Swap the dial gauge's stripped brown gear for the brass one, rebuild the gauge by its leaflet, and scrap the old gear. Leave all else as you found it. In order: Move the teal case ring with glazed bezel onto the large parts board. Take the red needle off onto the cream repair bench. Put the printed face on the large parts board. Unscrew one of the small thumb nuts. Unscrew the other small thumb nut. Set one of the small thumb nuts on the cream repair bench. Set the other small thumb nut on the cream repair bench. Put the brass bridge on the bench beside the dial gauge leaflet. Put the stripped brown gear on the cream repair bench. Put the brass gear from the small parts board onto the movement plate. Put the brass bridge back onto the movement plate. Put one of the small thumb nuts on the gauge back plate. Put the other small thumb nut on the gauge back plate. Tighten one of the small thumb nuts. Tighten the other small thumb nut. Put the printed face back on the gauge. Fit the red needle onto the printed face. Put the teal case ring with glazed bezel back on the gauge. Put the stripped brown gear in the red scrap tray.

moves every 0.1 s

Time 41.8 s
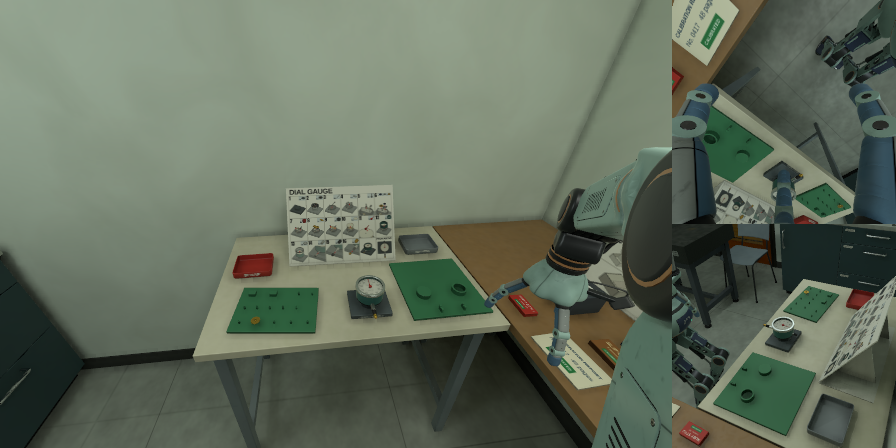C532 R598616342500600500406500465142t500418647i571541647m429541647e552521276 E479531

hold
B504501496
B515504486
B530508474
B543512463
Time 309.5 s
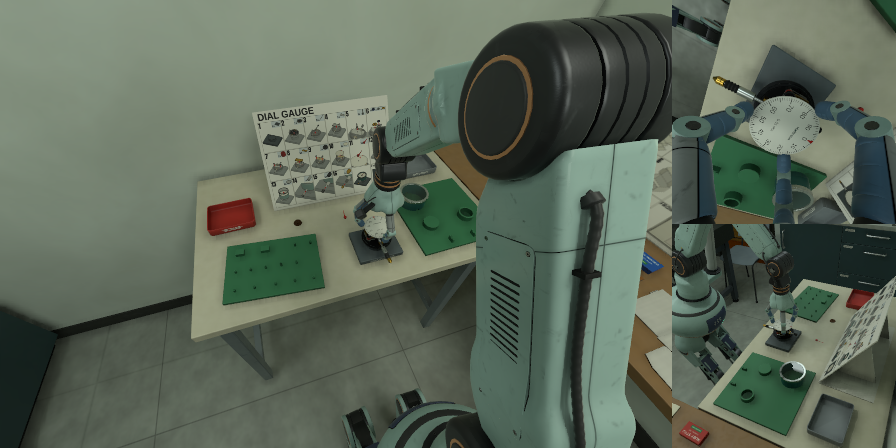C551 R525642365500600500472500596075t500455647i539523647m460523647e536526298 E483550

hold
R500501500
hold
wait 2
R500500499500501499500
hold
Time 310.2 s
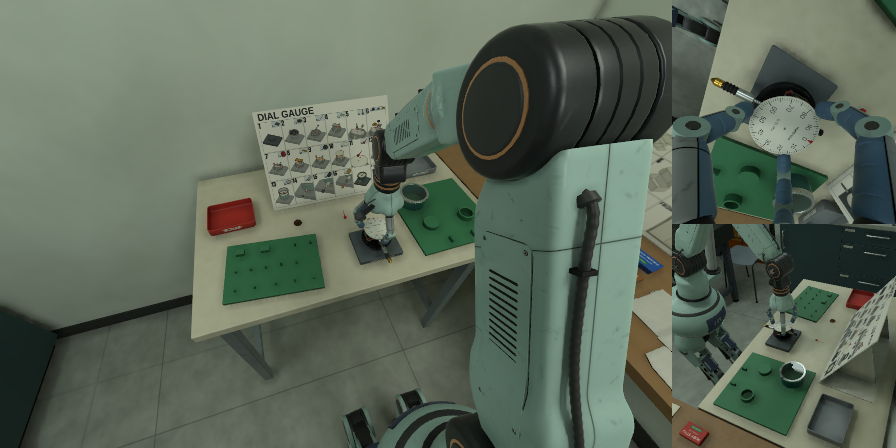C551 R525643365500600500473500596075t500455647i539523647m460523647e535526298 E483550

R499501500500500500500
hold
Ri498499500m502499500
Rt500501500i499500500m501500500
Rt500499500i501501500m499501500
Rt500496500i503502500m497502500
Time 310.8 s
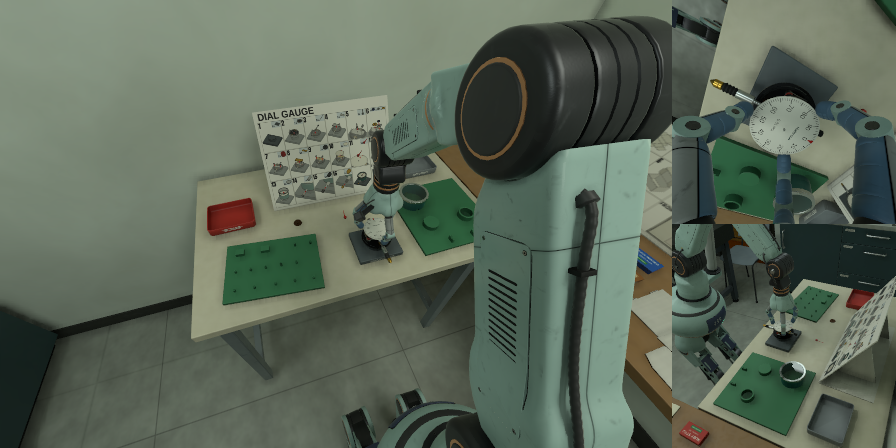C551 R525643365500600500473500596077t500454647i540524647m459524647e535526298 E483550

Rt500494500i505503500m495502500
Rt500492500i506503500m494503500
Rm496502500
hold
hold
hold
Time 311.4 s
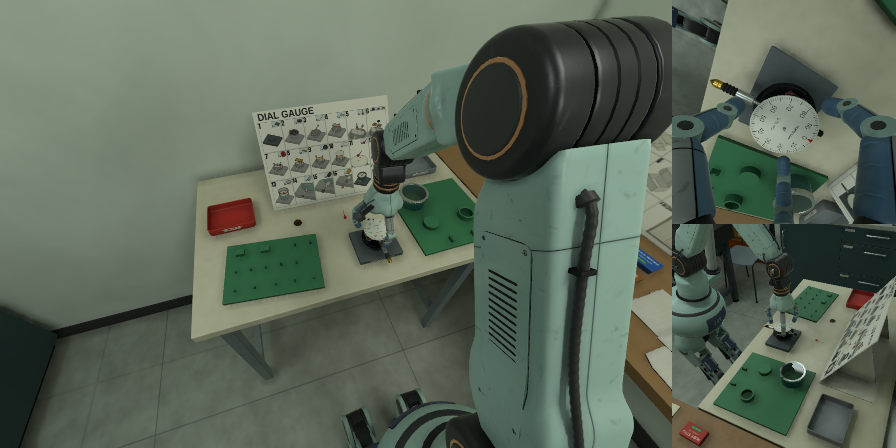C551 R525643365500600500473500596091t500446647i546527647m453526647e535526298 E483550

R500494500
R500487500500501500500
R498484502500507500500
R495485506500515500500
R490489514500529500500
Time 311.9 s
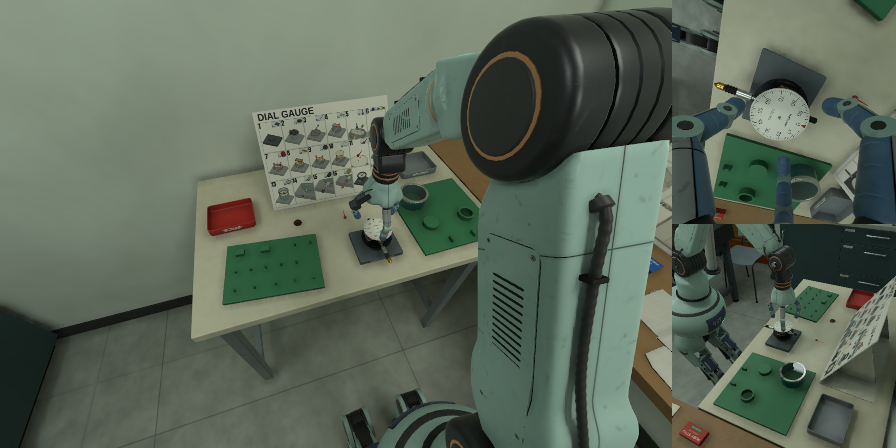C551 R523636367500600500489500599091t500446647i546527647m453527647e535524296 E483550

R485493519500542500500
R483497522500549500500
R482499522500551500500
R482499522501551500500
R483499522501550500500
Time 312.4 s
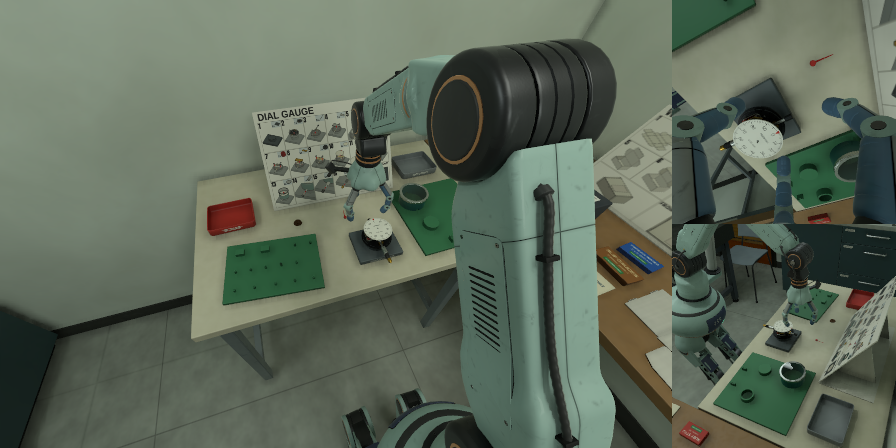C551 R514635379501600500574500568091t500446647i546527647m453527647e532531303 E483550

R483501521501550500500
R483504521501548500500
R483508520501548501500
R484514519500547501500
R488521516500536500500
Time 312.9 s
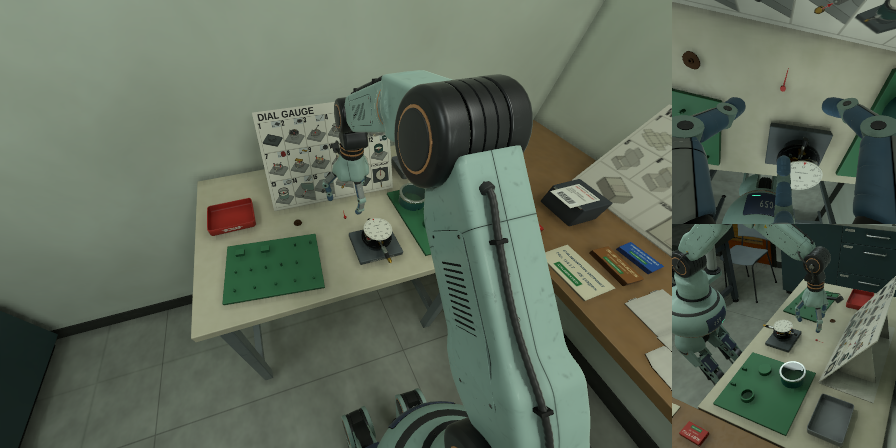C551 R505639390500600499599500486091t500446647i546527647m453527647e527540312 E483550

R492527511501524500500
R496530505501512500500
R499531501
R500526500
R500518500
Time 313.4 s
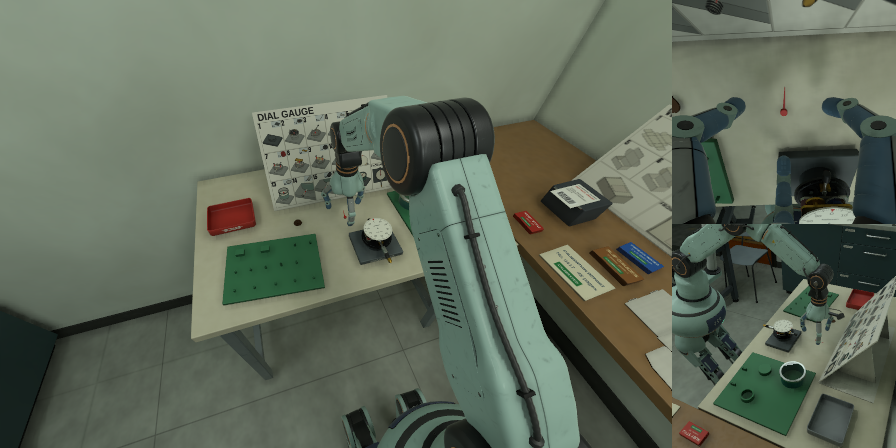C551 R504654392500600499596500471091t500446647i546527647m453527647e525549318 E483550

R500510500
hold
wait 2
Rt500499500i502501500m499501500
Rt500492501i508504501m493505501
Rt500482501i516509501m484509501
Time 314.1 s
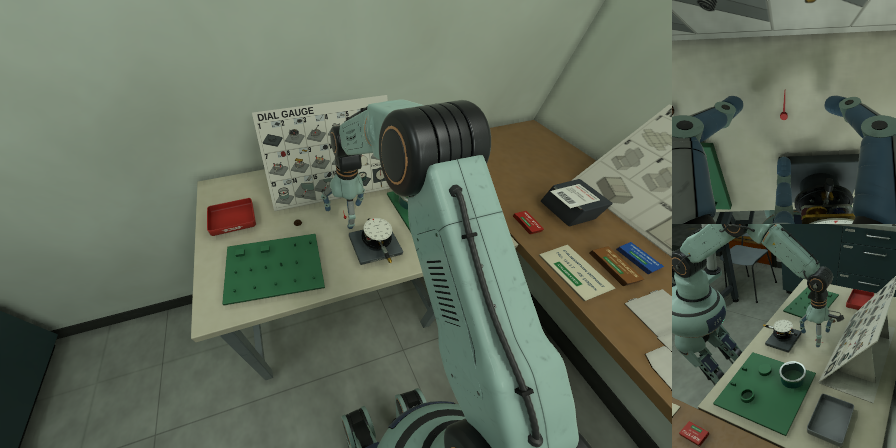C551 R504656392500600500596500471102t500441648i551529648m449530648e524550319 E483550

Rt500478501i520512500m480512500
Rt500482499i516510498m483510498
hold
Rt500495498i504502499
Rt500498499
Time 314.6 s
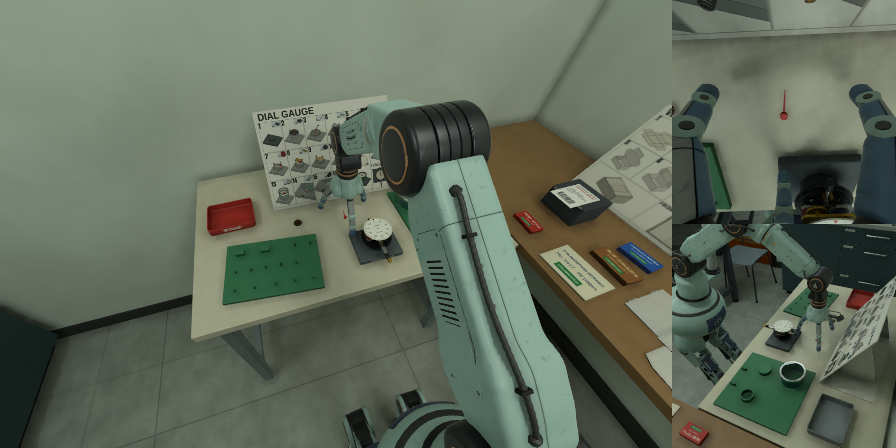C551 R504656392500600500596500471142t500418647i571541646m429541646e524550319 E483550

hold
Rt500513500i489494500m511494500
R500501500500501500500
R500502501t500511500i490494500m510494500
R500503501t500506500i490494500m509494500
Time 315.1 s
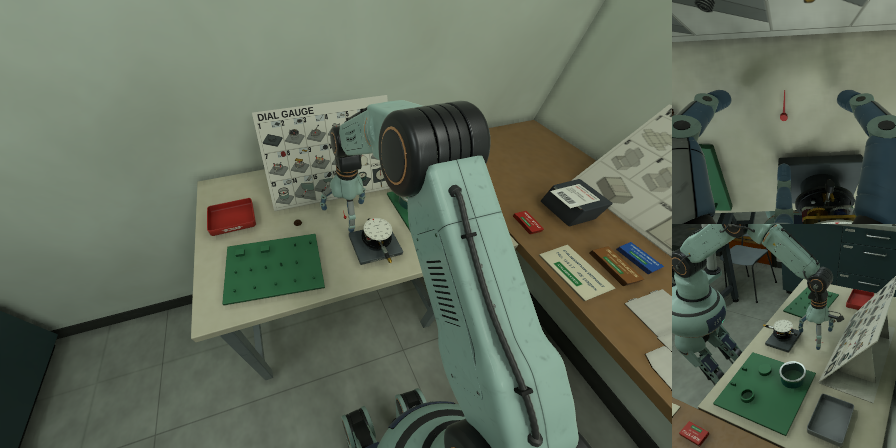C551 R504656392500600500595500470120t500432647i559534647m441534647e524550319 E483550

Rt500505500i490494500m510494500
R500502500t500505500i490494500m510494500
R500503500500501500500t500506500i490494500m510495500
R500503500t500507500i490494500m510494500
R500503500t500508500i490494500m510494500
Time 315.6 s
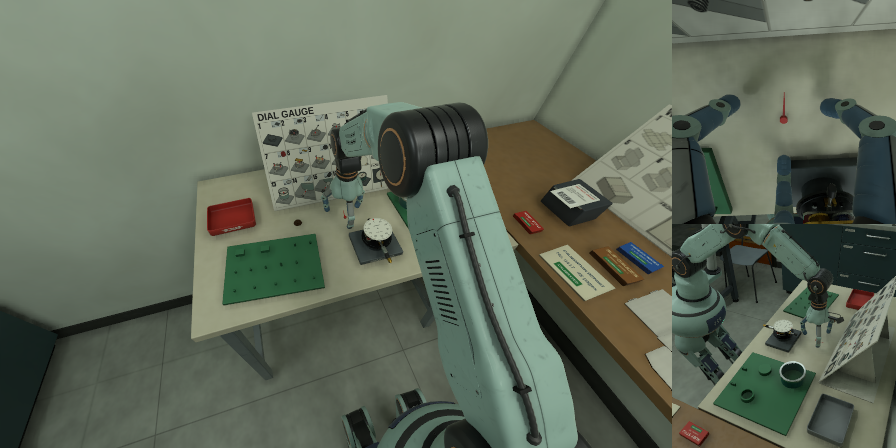C551 R504658392500600500595500469089t500442647i543525647m457525647e524551320 E483550

R500503500t500509500i490494495m510494496
R500502500500501500500t500509500i490494491m510494491
R500502501t500509500i489494487m511494487
R500502501t500511495i490495490m510495490
R500502500t500512491i491495495m509495495
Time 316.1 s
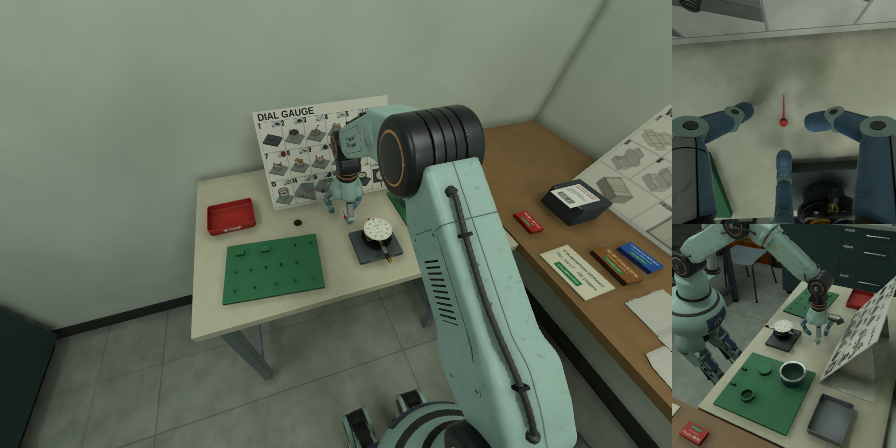C551 R504659392500600500595500469052t500458644i526515633m474515634e524552320 E483550

R500502500t500512488i491495498m509495498
R500503500500501500500t500512490i495497499m505497499
R500502501t500509495i496497500m505497500
R500502501t500507498i497498500m504498500
R500502500t500505500m503498500
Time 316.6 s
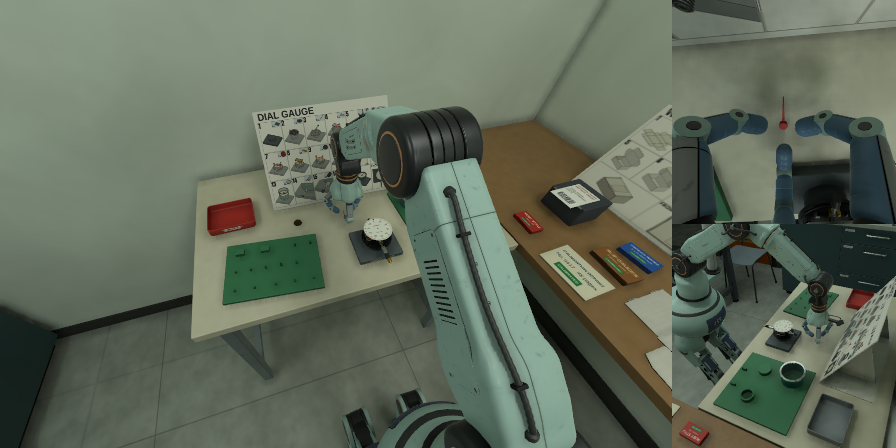C551 R504660392500600500595500468029t500474633i518510632m482511633e524553321 E483550

R500502500500501500500t500504500i498499500
Rt500506500
Rt500505498i497498498m503498498
Rt500504500i498499500m502499500
Rt500502499i497498498m504498498
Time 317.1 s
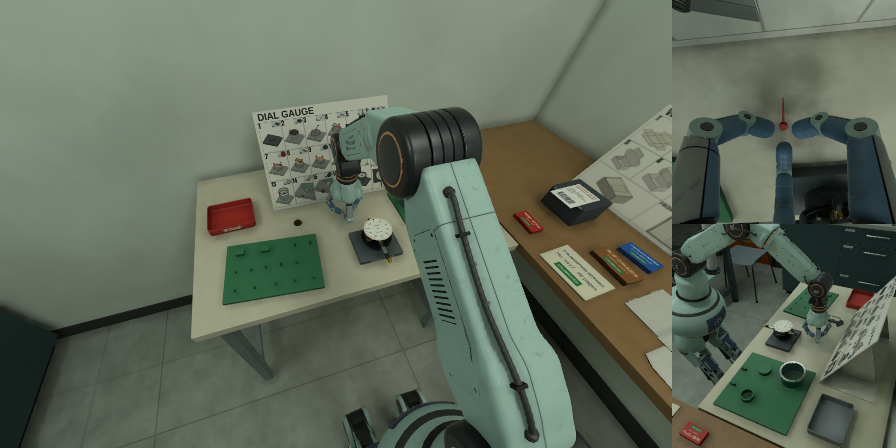C551 R504661392500600500594500467020t500481632i515509632m485509632e524553321 E483550

Rt500506497i491495495m509495495
Rt500501499i498499499m502499499
R500501500t500504498i495497497m505497497
R500504500t500498503i505503504m495503504
R500506500t500498502
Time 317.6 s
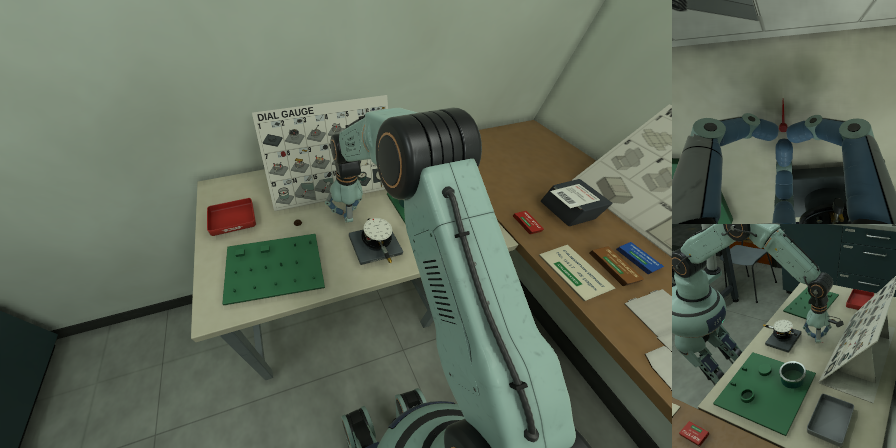C551 R504662392500600500594500467013t500484632i512507631m489507631e524553321 E483550

R500506500m495503503
R500504500
R500502500
hold
hold
R499502500
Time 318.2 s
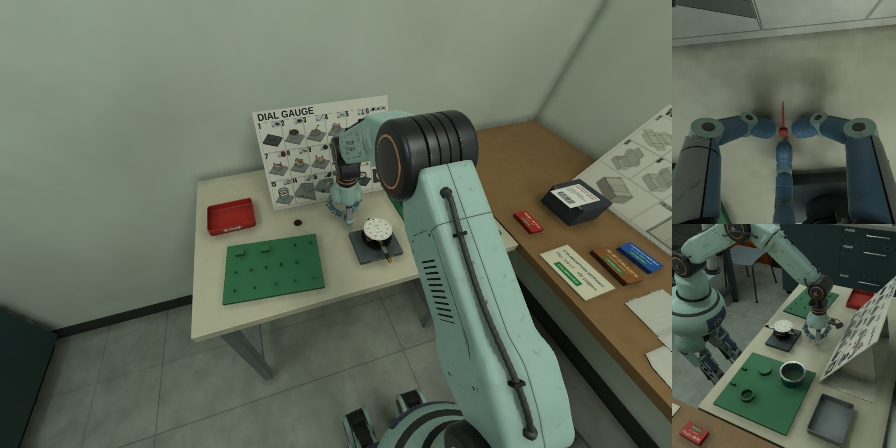C551 R504663392500600500594500467019t500482632i515509633m485509633e524554322 E483550

R499504499t500505500i496498500m504497500
hold
R500501500t500505500i495497500m504497500
Rt500504500i495497500m505498500
Rt500504500i495497500m505498500
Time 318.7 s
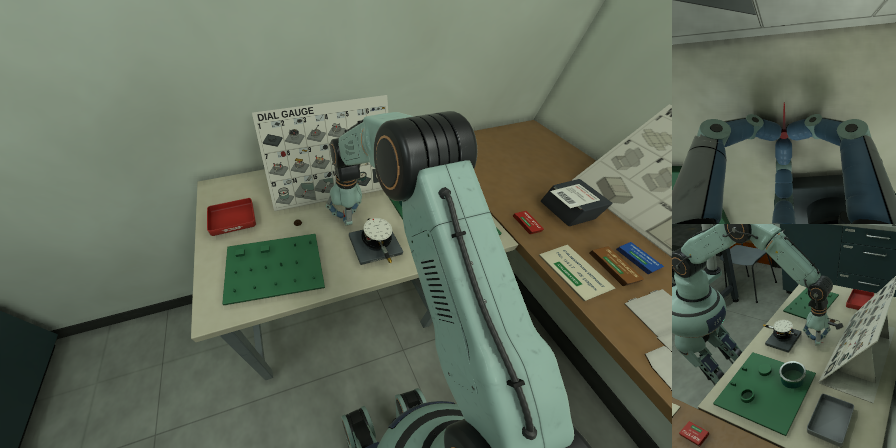C551 R503664392500600500594500467007t500488632i510506633m490506633e524555322 E483550

Rt500502501i499500500m501500500
Rt500501499i497498497m503498497
Rt500502497i495497495m505497495
hold
Ri496498497m504498497
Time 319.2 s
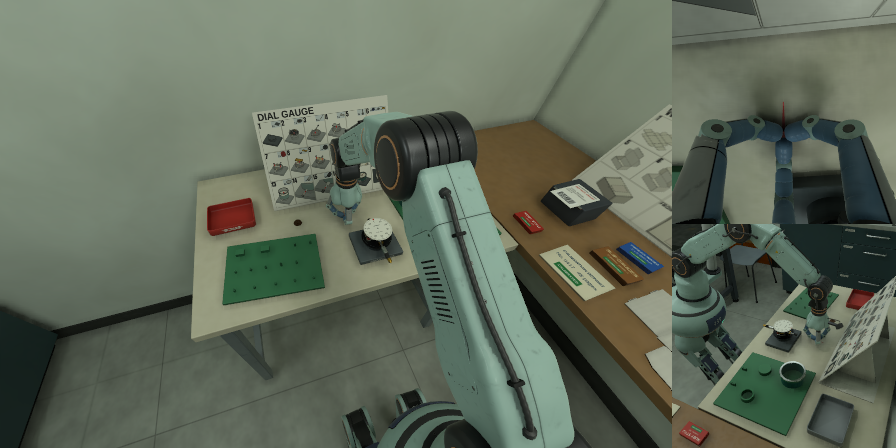C551 R503664392500600500594500467004t500489632i509505632m491505632e524555322 E483550

Rt500502499i496498498
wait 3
R500495500
R500488500
R500475500
R501462500
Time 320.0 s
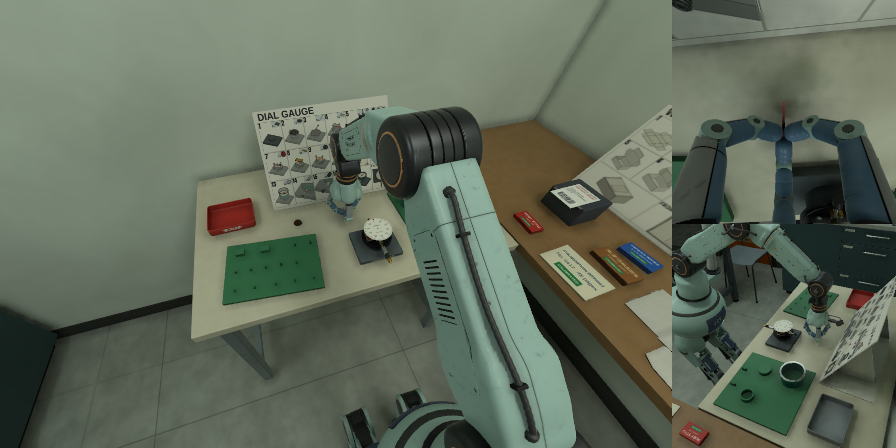C551 R503659392500600500594500467004t500489632i509505632m491505632e524552320 E483550

R502449498
R506443492500499500500
R515453480500498500500
R525469467500497500500i497499498m503498498
R533485458499496500500
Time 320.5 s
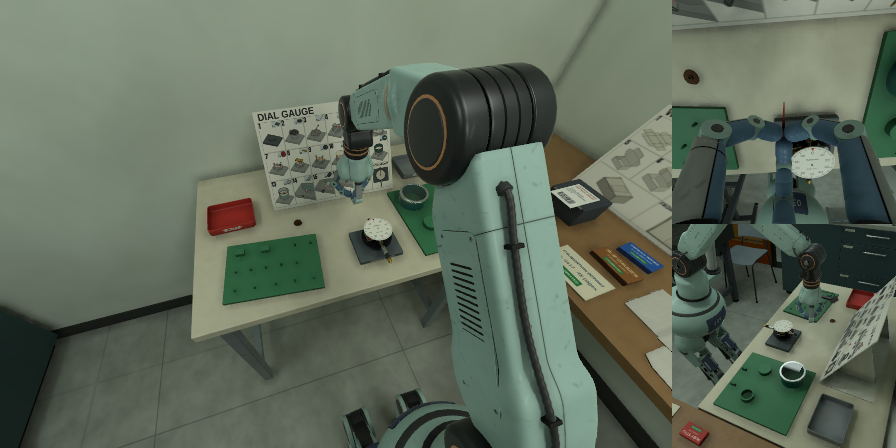C551 R510634384500600501595500469004t500489632i509505632m491505632e529535307 E483550

R537494454499495500500
R533501459499495500500
R525504468499496499500
R514507481
R506508492
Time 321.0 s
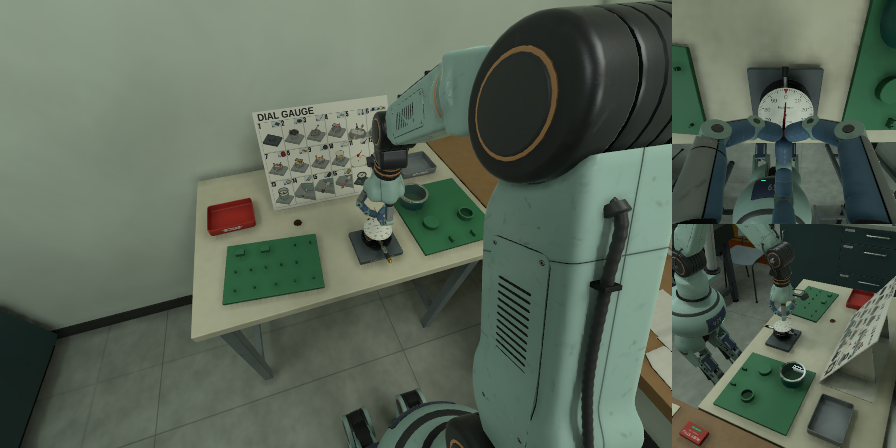C551 R524634365500600500597500476004t500489632i508505632m491505632e536523294 E483550

R501506499
hold
R500500500
hold
R500501500
R500504501500498500500
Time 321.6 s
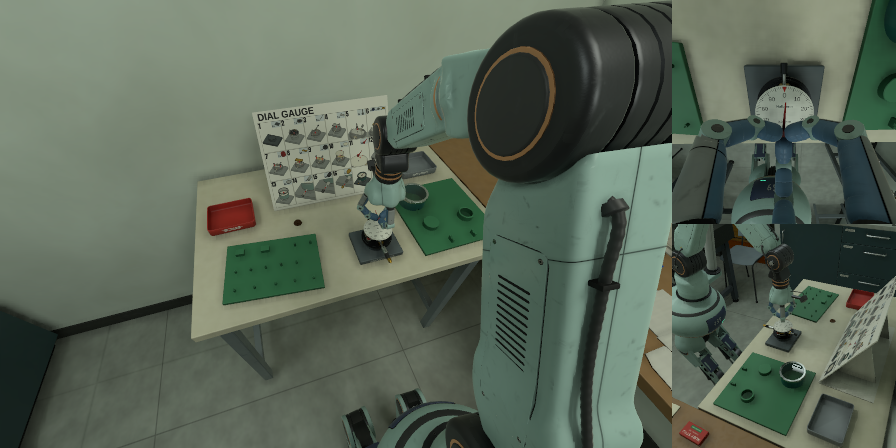C551 R525636365500600500597500476004t500489632i508505632m491505632e536523294 E483550

R500508501500496500500
R500513501500496500500
R501515501500497500500
R500511501
R500506500
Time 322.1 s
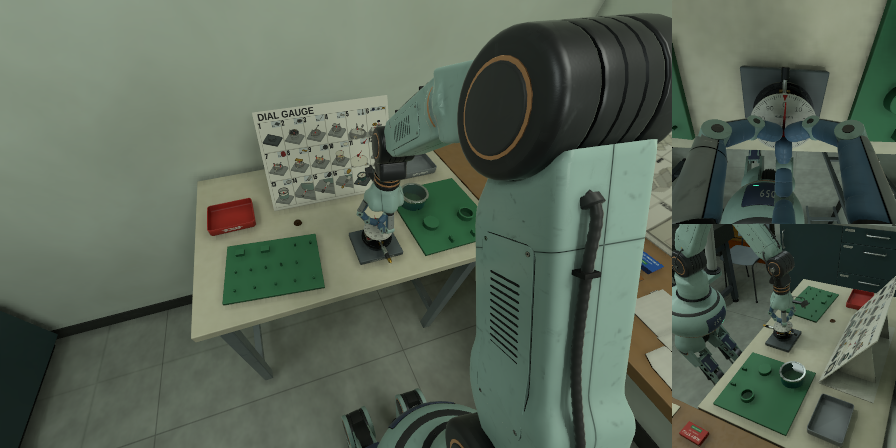C551 R525642365500600500598500482004t500489632i508505632m491505632e535526297 E483550

hold
hold
hold
R500501500
R500503500
R500504500
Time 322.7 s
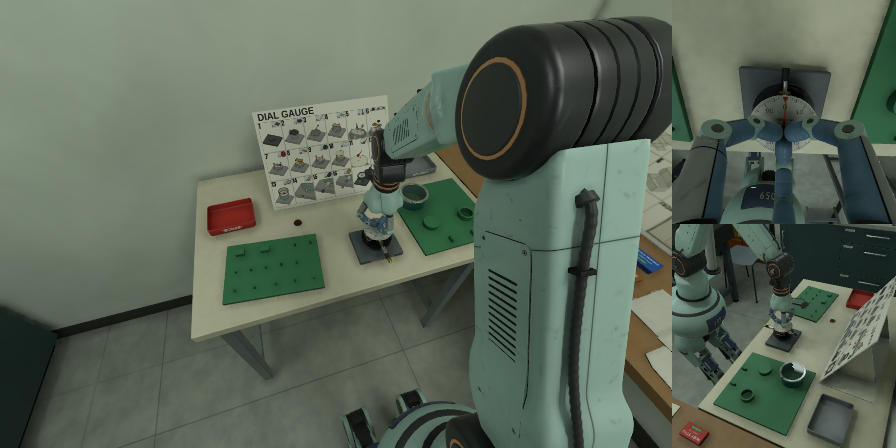C551 R525643365500600500598500482004t500489632i508505632m491505632e535526298 E483550

R500503500
R500502500
hold
Rt500503498i498498498m503497498
hold
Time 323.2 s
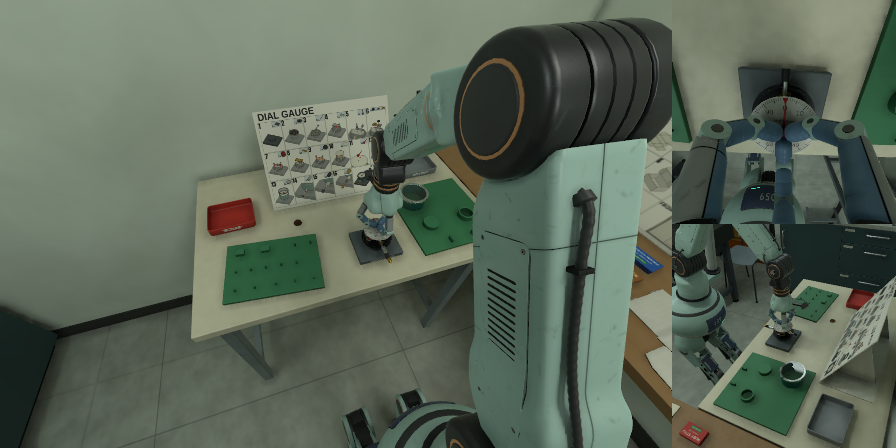C551 R525644365500600500598500482004t500489632i508505632m491505632e535526298 E483550

hold
R500502500
R500503500
R500504500
hold
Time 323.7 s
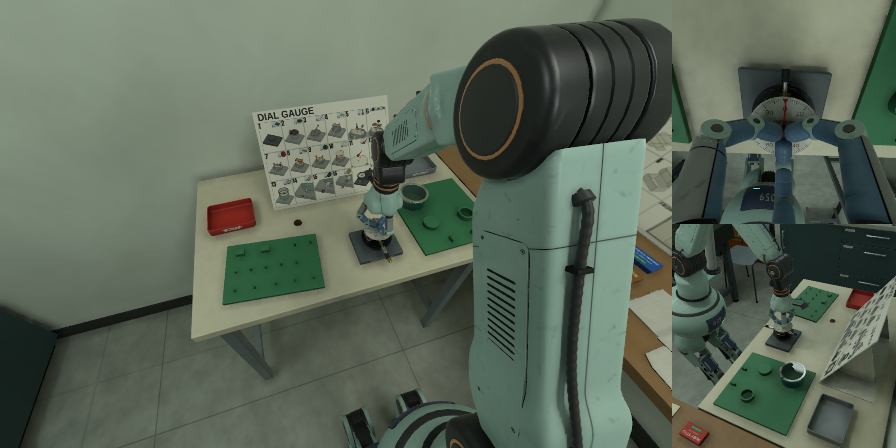C551 R525644366500600500598500482004t500489631i509505632m491505631e535526299 E483550

R500504500
Rt500502498i499498499m502498499
Rt500501500i499499500m501499500
Rt500499500i501501500m499501500
Rt500497500i503502500m497502500
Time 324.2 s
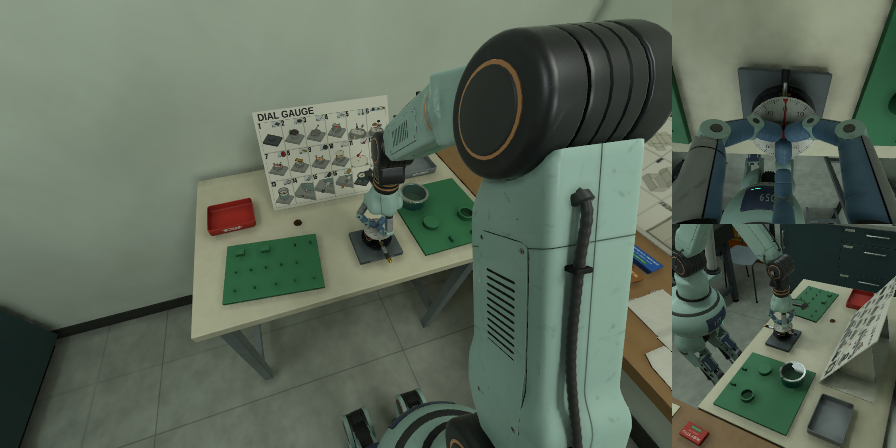C551 R525644365500600500598500482006t500488631i509505631m490505631e535527299 E483550

Rt500494500i505503500m496503500
Rt500493501i507504501m494504501
Ri505503501
Rt500498501
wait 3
R499499499t500506500i496498500m504498500
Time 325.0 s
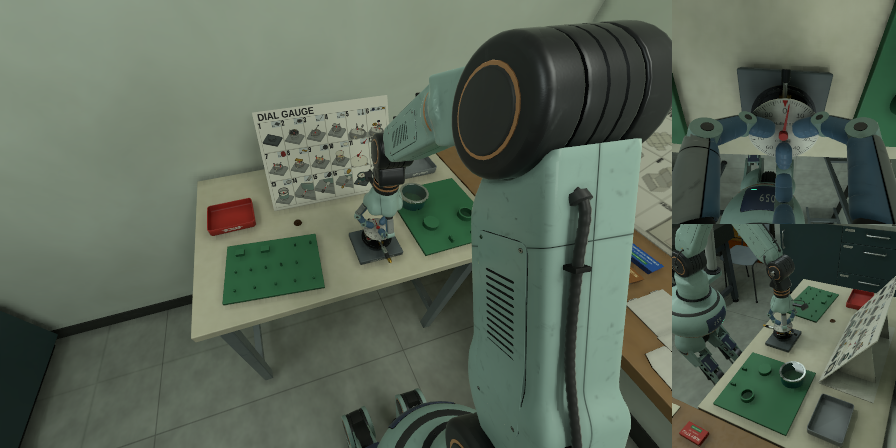C551 R525645365500600500598500482021t500481632i516509632m484509632e535527299 E483550

hold
R500499500t500505500i496498500m504498500
Rt500504500i496498500m504498500
Rt500504500i496498500m504498500
Rt500504500i496498500m504498500
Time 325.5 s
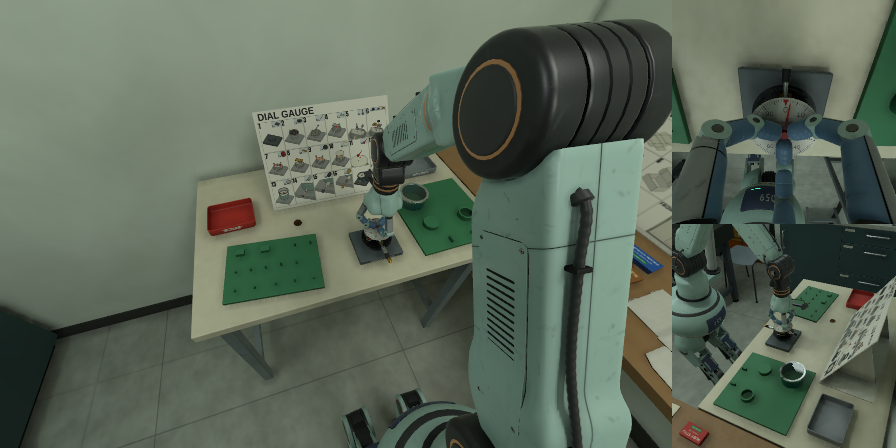C551 R525644365500600500598500482007t500489633i510506632m489506632e535527299 E483550

Rt500505500i496497500m502499500
Rt500501499i498498498m502498498
Rt500502497i496497496m505497496
hold
Rt500504498i495498497m506497497
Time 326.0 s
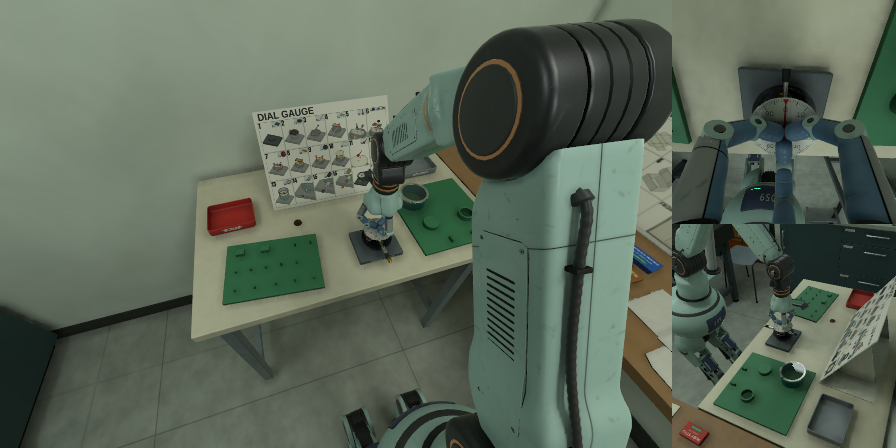C551 R525644365500600500598500482004t500491632i509505632m490505632e535527299 E483550

Ri494498497
Rt500505498i493497496m507496496
R500501500t500505497m508495495
Rt500506496i492496494m508495494
R500501500500499500500i491496494m509494493
R500501500500497500500i490495493m510494492
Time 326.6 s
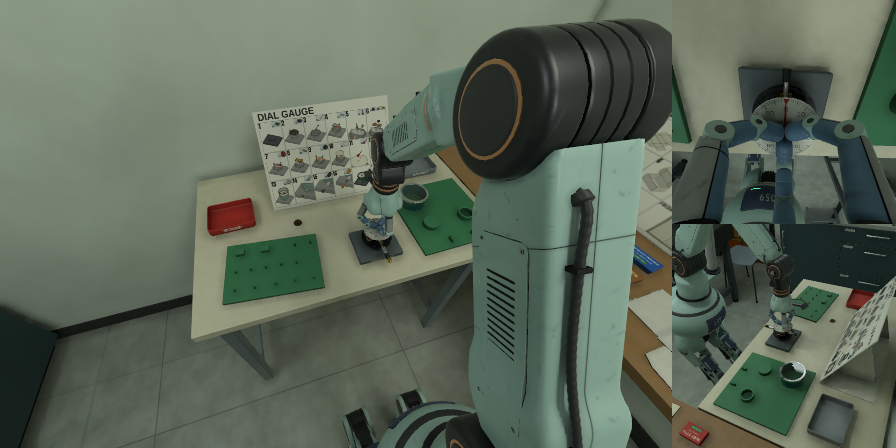C551 R525644365500600500598500482004t500491633i509505633m491506633e535526299 E483550

R500501500500495500500t500507495
R500501500500494500500t500508495i489495492m511493491
R500501500500494500500
R500501500500494500500
R500501500500494500500
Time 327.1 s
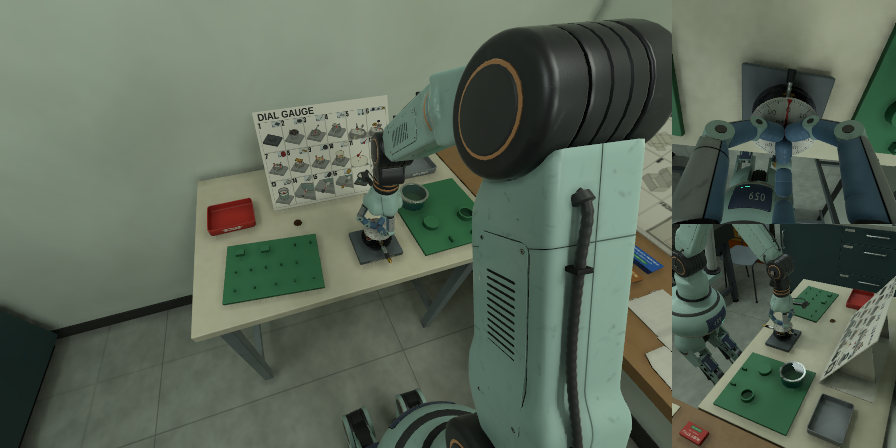C551 R525644365500600500600500493004t500491633i508505633m490505633e535526299 E483550

hold
hold
hold
R500501500500501500500
R500501500500503500500
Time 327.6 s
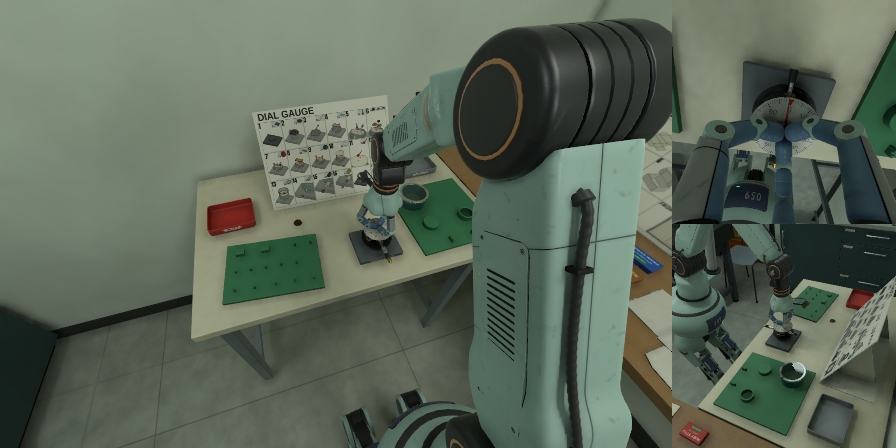C551 R525644365500600500600500494004t500491633i508505633m490505633e535526299 E483550

R500501500500504500500
R500501500500503500500m513494491
R500501500500502500500
hold
hold
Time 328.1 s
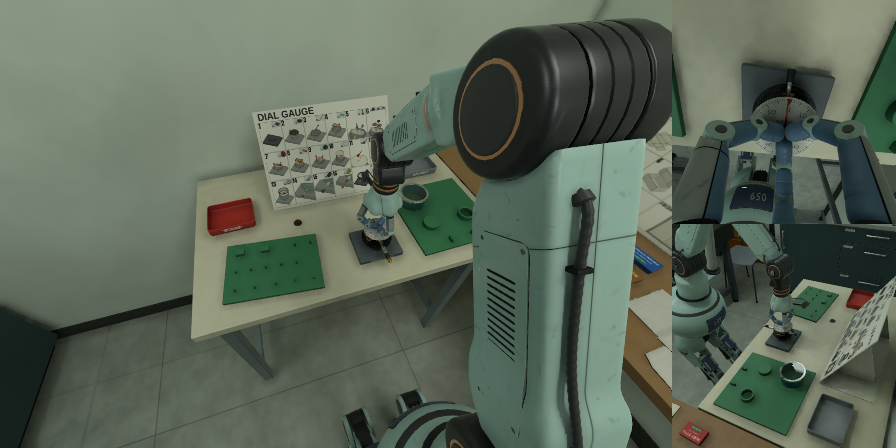C551 R525644365500600500600500490004t500492633i509505633m490506633e535526299 E483550

R500501500500503500500
R501501500500505500500
hold
R500501500
hold
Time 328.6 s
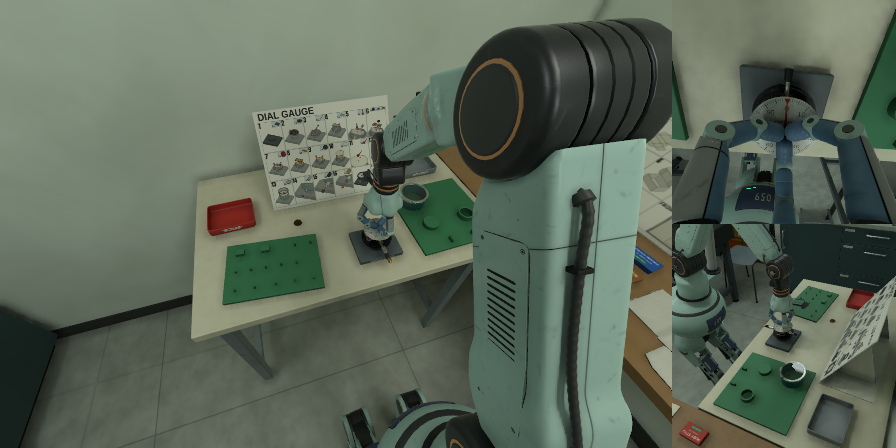C551 R525644365500600500599500486004t500492633i509505633m490506633e535526299 E483550

hold
R500502500
Rt500506496i491496494m510495493
Rt500502499i497498498m504498498
Rt500499500i501500500m499500500
Rt500497500i503502500m497502500
Rt500494500i505503500m495503500
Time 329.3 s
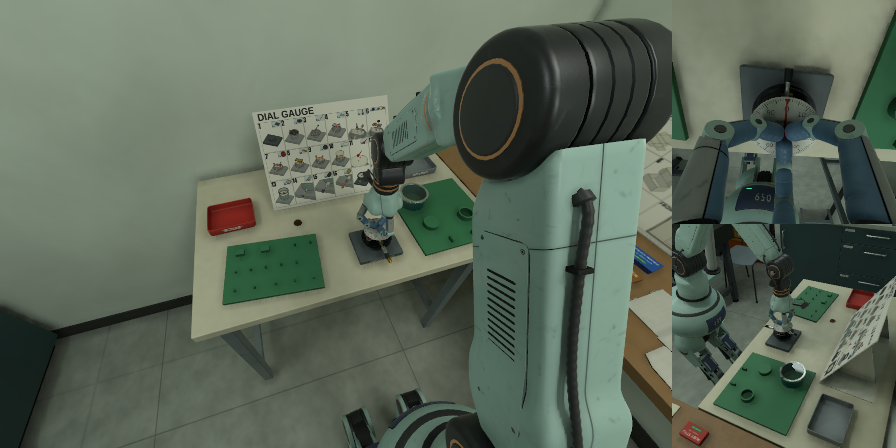C551 R525644365500600500599500486005t500491632i509505632m490506633e535526299 E483550

Rt500489500i509505500m491505500
Ri506503500m495503500
Rt500496500i503502500
hold
hold
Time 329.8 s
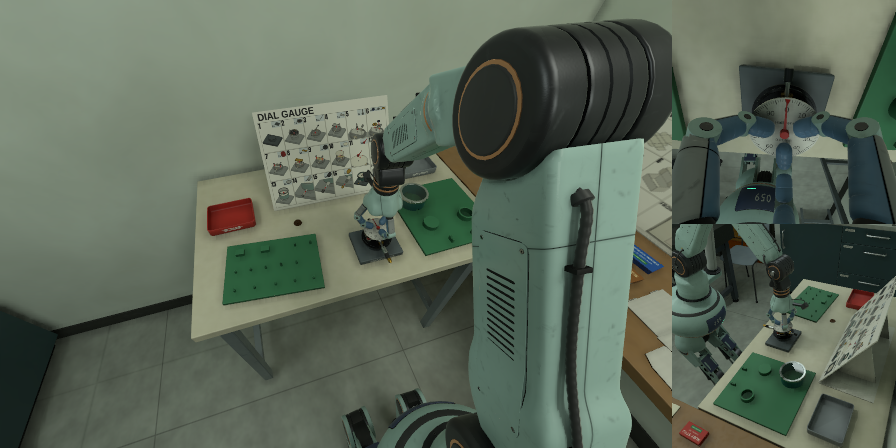C551 R525645365500600500599500486023t500481633i517510632m483510633e535527299 E483550

R500493500
R500486500500499500500
R502481502500495500500
R505479507500489500500
R511483515500475500500
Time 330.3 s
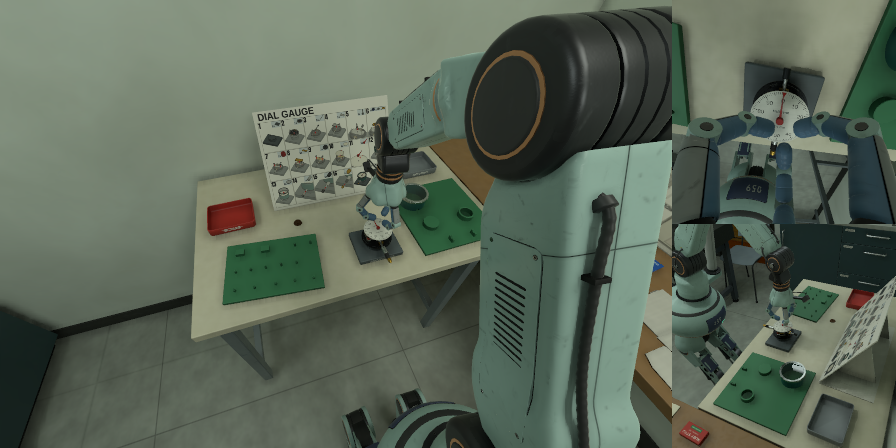C551 R526636367500600501600500499023t500481633i517510632m483510633e536524296 E483550

R517489521499462500500
R521495525499455500500
R521498527500452500500
R521499527501451500500
R522499527500450500500
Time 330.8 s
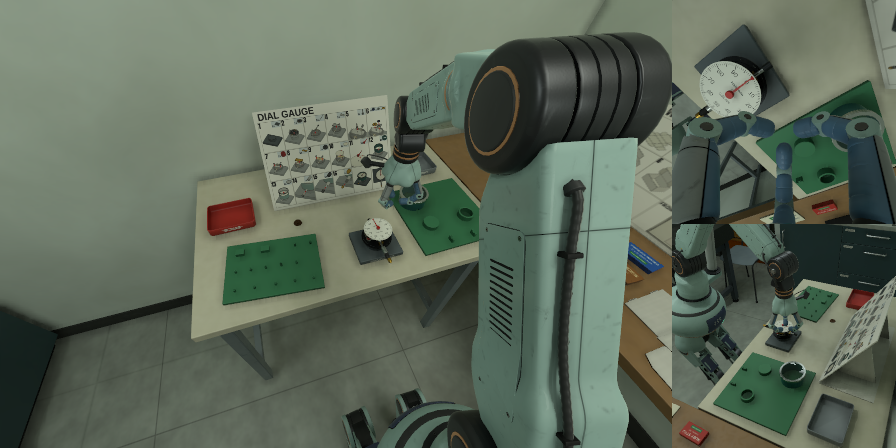C551 R537633381500600500564500576023t500481633i517510632m483510633e540529303 E483550

R522500527500451500500
R521501527501452500500
R522500527501451500500
R521500527500450499500
R522501527500450499500
